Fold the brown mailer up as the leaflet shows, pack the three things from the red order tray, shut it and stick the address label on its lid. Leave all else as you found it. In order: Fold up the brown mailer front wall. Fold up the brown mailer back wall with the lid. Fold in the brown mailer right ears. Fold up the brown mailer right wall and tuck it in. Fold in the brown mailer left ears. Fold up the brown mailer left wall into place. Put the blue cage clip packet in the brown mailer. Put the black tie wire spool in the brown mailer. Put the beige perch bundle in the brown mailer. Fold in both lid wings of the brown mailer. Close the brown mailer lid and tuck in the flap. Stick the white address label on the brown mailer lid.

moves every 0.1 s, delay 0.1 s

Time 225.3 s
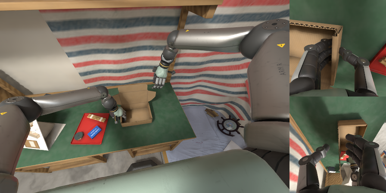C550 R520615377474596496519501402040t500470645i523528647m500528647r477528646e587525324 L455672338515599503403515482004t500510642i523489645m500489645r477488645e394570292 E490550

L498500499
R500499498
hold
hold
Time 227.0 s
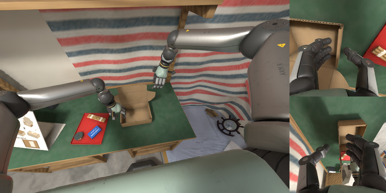C550 R520615377474596496519501402040t500470645i523528647m500528647r477528646e587525324 L455655337515599503403516482037t500527645i523473646m500473646r477472646e389560291 E490550

L496488494t500513500i500488500m500487500r500488500
Lt500512500i500489500m500488500r500489500
Lt500509500m500492500
Lm500496500
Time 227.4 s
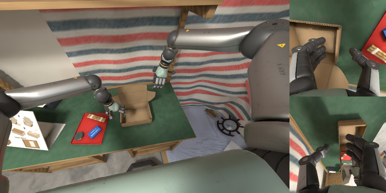C550 R520615377474596496519501402040t500470645i523528647m500528647r477528646e587525324 L454651335515599503403516482066t500542645i523459647m500458647r477458647e388558290 E490550

hold
hold
hold
L501499498
hold
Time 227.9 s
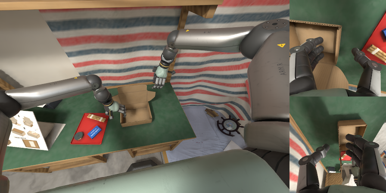C550 R520615377474596496519501402040t500470645i523528647m500528647r477528646e587525324 L454651335515599503403516482071t500545645i523457647m500456647r477456647e388558290 E490550

hold
hold
L486499494500506502500e496494497
L473500488500513505500
L466501485501516506500
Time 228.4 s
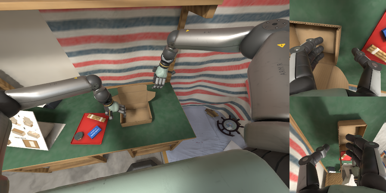C550 R520616377474596496519501402040t500470645i523528647m500528647r477528646e587525324 L450652333513599502402513488071t500545645i523457647m500456647r477456647e385557288 E490550

L467503484501516507500
L467502485500516507500
L469503485500516506500
L469504486500516505500
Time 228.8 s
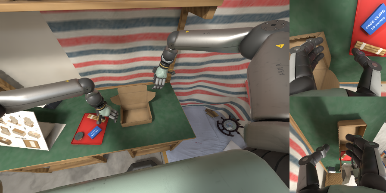C550 R520616377474596496519501402040t500470645i523528647m500528647r477528646e587525324 L436653327504600500401504513071t500545645i523457647m500456647r477456647e380555282 E490550

L468505486500515503500
L469506486500514501500e485496483
L470509485500514501500
L471511485500514500500
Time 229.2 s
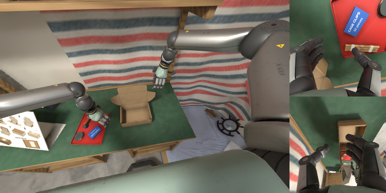C550 R520615377474596497519502402040t500470645i523528647m500528647r477528646e587525324 L422655322500600500406500534071t500545645i523457647m500456647r477456647e373553274 E490550

L471513486500514500500
L471515486500514500500
L473514487500514500500
L484508492500509500500
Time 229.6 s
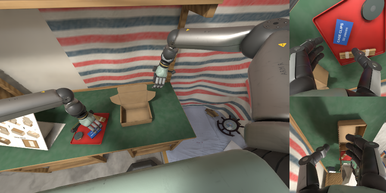C550 R520614377474596497519502402040t500470645i523528647m500528647r477528646e587524324 L410661316500600500416501554071t500545645i523457647m500456647r477456647e367554265 E490550

hold
L500499499
hold
L500501500
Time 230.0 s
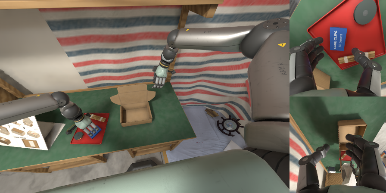C550 R520614377474596496519501402040t500470645i523528647m500528647r477528646e587524324 L407662314501600500419501558071t500545645i523457647m500456647r477456647e367554264 E490550

L500511500
L500521500
L500525500
L501522500
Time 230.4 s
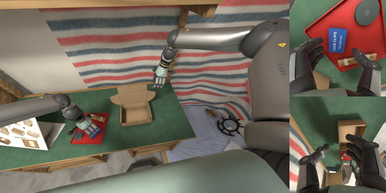C550 R520614377474596496519501402040t500470645i523528647m500528647r477528646e587524324 L407668315501600499419501558071t500545645i523457647m500456647r477456647e368558266 E490550

L501517499
L501512499
L501509499
L501508499
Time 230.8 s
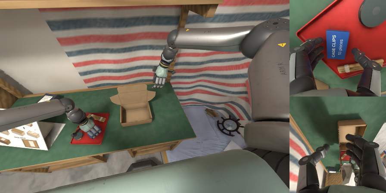C550 R520614377474596496519501402040t500470645i523528647m500528647r477528646e587524324 L407676315500600499419501558071t500545645i523457647m500456647r477456647e369562267 E490550

L501505500
L501503499
L500501499
L500500499
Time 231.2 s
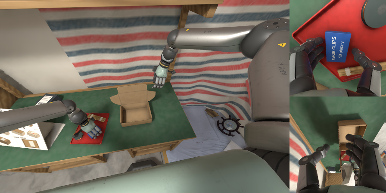C550 R520614377474596496519501402040t500470645i523528647m500528647r477528646e587524324 L407678315501600500419501558072t500545645i523457647m500456647r477456647e370563267 E490550

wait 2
Lt500496500i500503500m500503500r500503500
Lt500495500i500505500m500505500r500505500
Lt500495500
Lt500495500i500505500m500505500r500505500
Lt500495500i500505500m500505500r500505500
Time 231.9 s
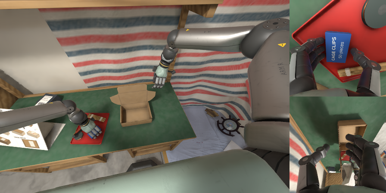C550 R520614377474596496519501402040t500470645i523528647m500528647r477528646e587524324 L407678315501600500419501558062t500540645i523461647m500461647r477461647e370563267 E490550

Lt500495500i500505500m500505500r500505500
Lt500495500i500505500m500505500r500505500
Lt500495500i500505500m500505500r500505500
Lt500495500i500505500m500505500r500505500
Lt500501500i500501500m500505500r500500499
Lt500497500i500501500m500501500r500502500
Lt500491498i500504499m500503499r500504499
Lt500486497i500506499m500505499r500507499
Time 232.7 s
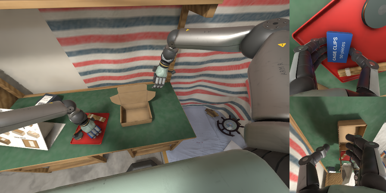C550 R520614377474596496519501402040t500470645i523528647m500528647r477528646e587524324 L407678315501600500419501558052t500536645i523466647m500466647r477466647e370563267 E490550

Lt500485497i500507499m500506499
Lm500507499r500508499
L501497499i500508499
L501492499
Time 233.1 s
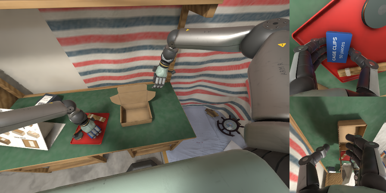C550 R520614377474596496519501402040t500470645i523528647m500528647r477528646e587524324 L407678315501600499419501558050t500534645i523467647m500466647r477467646e370562267 E490550

L502484500501502501500
L504475501501505500500
L508469503500507500500e500484504
L511468506500509500500
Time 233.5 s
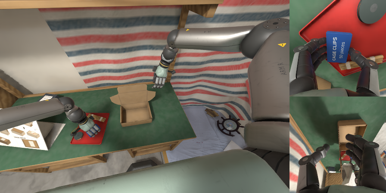C550 R520614377474596496519501402040t500470645i523528647m500528647r477528646e587524324 L408668316500600500422500563050t500535645i523467647m500467647r477467647e369558267 E490550

L516470510500511500500
L521473515500513500500
L527478520499514501500
L532480525499514501500
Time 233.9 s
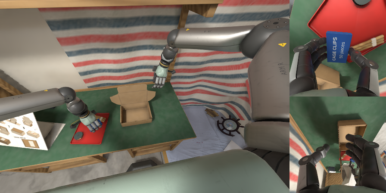C550 R520614377474596496519501402040t500470645i523528647m500528647r477528646e587524324 L417657322500600500436500576050t500535645i523467647m500467647r477467647e373552274 E490550

L537481527500514500500
L540482527500514500500e531490535
R501499498 L542486525500513500500
L540491521500513500500
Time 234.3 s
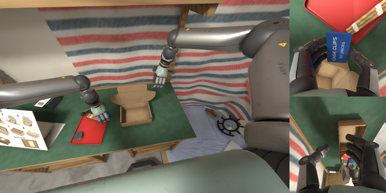C550 R520614377474596496519501402040t500470645i523528647m500528647r477528646e587524324 L433650334500600500452500588050t500535645i523467647m500467647r477467647e385548288 E490550

L540495518500512500500
L541498515501509500500
L543500512501507499500
L545500510500507499500e538498522
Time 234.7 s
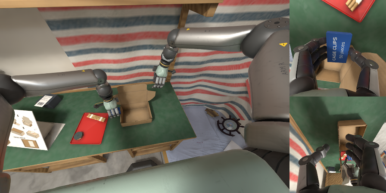C550 R520614377474596496519501402040t500470645i523528647m500528647r477528646e587524323 L451649341500600500466500594050t500535645i523467647m500467647r477467647e399549298 E490550

Re496499502 L546499508500507500500e544490522
L547500508501507500500
L544501507501507500500
L542499507501507500500
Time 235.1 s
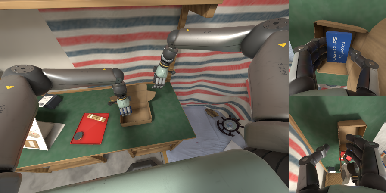C550 R520615377474596496519501402040t500470645i523528647m500528647r477528646e587524323 L471650346500600500476500597050t500535645i523467647m500467647r477467647e417548306 E490550

L539499507500506500500
L537501506500504500500e539502509
L535505505501503499500
L531511505
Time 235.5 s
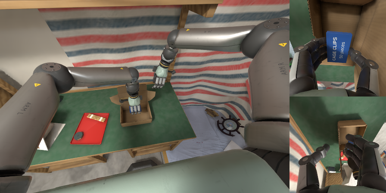C550 R520614377474596496519501402040t500470645i523528647m500528647r477528646e587524323 L488651349500600500483500599050t500535645i523467647m500467647r477467647e433549310 E490550

L521517504500500500500
L510522502
L502528500
L499532499
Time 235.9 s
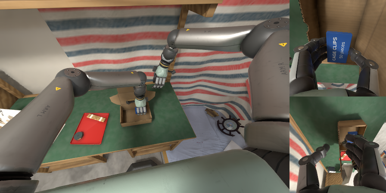C550 R520614377474596496519501402040t500470645i523528647m500528647r477528646e587524323 L494661351500600499483500599050t500535645i523467647m500467647r477467647e441556310 E490550

L499533498
L500528498
L501522498
L500517499
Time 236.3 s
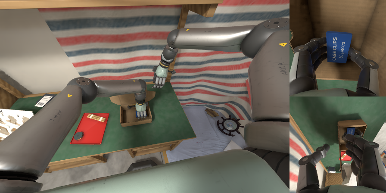C550 R520614377474596496519501402040t500470645i523528647m500528647r477528646e587524323 L494674350500600500483500599050t500535645i523467647m500467647r477467647e445564309 E490550

L499511500
L498507499
L498504499
hold
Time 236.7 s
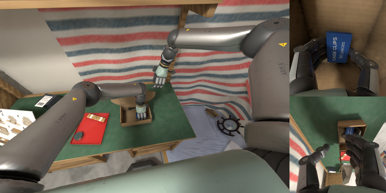C550 R520614377474596496519501402040t500470645i523528647m500528647r477528646e587524323 L494678351500600500483500599050t500535645i523467647m500467647r477467647e446567309 E490550

hold
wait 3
L498498499
hold
hold
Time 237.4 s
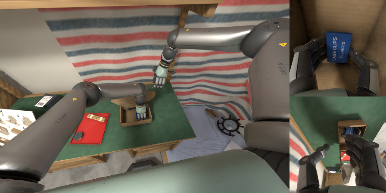C550 R520614377474596496519501402040t500470645i523528647m500528647r477528646e587524323 L493678351500600500483500599050t500535645i523467647m500467647r477467647e446567309 E490550

hold
L500500498t500493499i500504499m500504499r500504499
Lt500499500i500501500m500501500r500501500
Lt500501500i500499500m500499500r500499500
L499499499i500499500m500499500r500499500
Lt500501500i500499500m500499500r500499500
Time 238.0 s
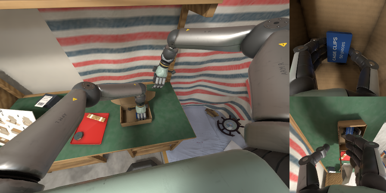C550 R520614377474596496519501402040t500470645i523528647m500528647r477528646e587524323 L493678351500600500483500599053t500537645i523466647m500466647r477466647e446567309 E490550

Li500498500m500498500r500498500
Lt500505500i500495500m500495500r500495500
Lt500509500i500492500m500492500r500492500
Lt500509500i500492500m500492500r500492500
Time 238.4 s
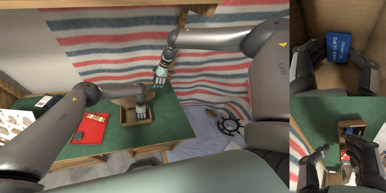C550 R520614377474596496519501402040t500470645i523528647m500528647r477528646e587524323 L493678351500600500483500599061t500540645i523461647m500461647r477461647e446567309 E490550

L499494498t500506500
L499487498r500497500
L499476498
L500466498
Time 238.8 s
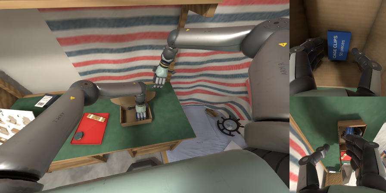C550 R520614377474596496519501402040t500470645i523528647m500528647r477528646e587524323 L494673350500600500483500599072t500546645i523456647m500456647r477456647e444563309 E490550

L499459498
L498457498
L489460497
L477469495
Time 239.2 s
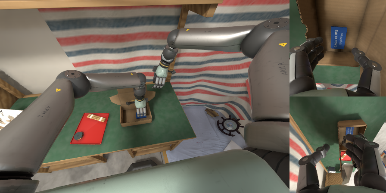C550 R520614377474596496519501402040t500470645i523528647m500528647r477528646e587524323 L492655350500600500483500599072t500546645i523456647m500456647r477456647e437553310 E490550

L464481493
L456491491
L452497490500499500500
L451498491500498500500
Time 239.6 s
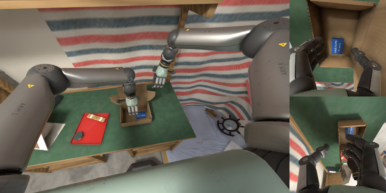C550 R520614377474596496519501402040t500470645i523528647m500528647r477528646e587524323 L474650347500600501483499598072t500546645i523456647m500456647r477456647e420548307 E490550

L450498491499498500500
L449499491499498500500
L449499490
L448500488500498500500
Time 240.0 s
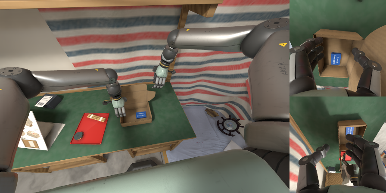C550 R520614377474596496519501402040t500470645i523528647m500528647r477528646e587524323 L453650343500600500480500598072t500546645i523456647m500456647r477456647e401547300 E490550

L450500486e464495478
L452501483500498501500
L454501481500498500500
L454502478500497500500
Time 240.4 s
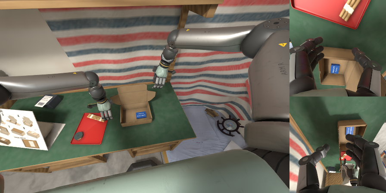C550 R520614377474596496519501402040t500470645i523528647m500528647r477528646e587524324 L432651336500600500477500597072t500546645i523456647m500456647r477456647e386546288 E490550

L454502476500497500500
L456503475500497500500
L456504475e476499469
L456505474500498501500
